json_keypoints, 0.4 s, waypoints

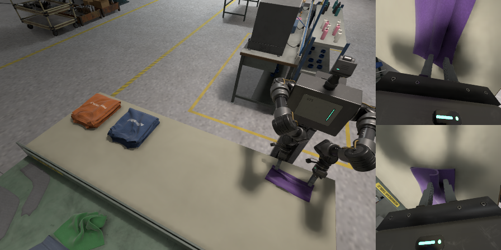R 406 -52 857, 53 5 -85, -85 2 -53, 25. L 408 160 857, 53 -5 -85, -85 -1 -53, 25. Base. Camera 1361 -170 2016, -59 -38 -72, -55 83 2
{"right": {"points": [342.1, -57.9, 958.5, 425.2, -52.3, 869.1, 386.8, -51.3, 845.0]}, "left": {"points": [344.1, 166.2, 958.8, 388.9, 159.7, 845.4, 427.0, 159.9, 869.3]}, "base": [0.0, 0.0, 0.000]}

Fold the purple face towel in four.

{"right": {"points": [353.4, -58.8, 1001.5, 412.0, -53.4, 894.8, 371.9, -52.4, 881.2]}, "left": {"points": [354.4, 165.9, 1002.2, 373.2, 160.0, 882.0, 412.9, 159.9, 895.5]}, "base": [0.1, 0.0, 0.000]}
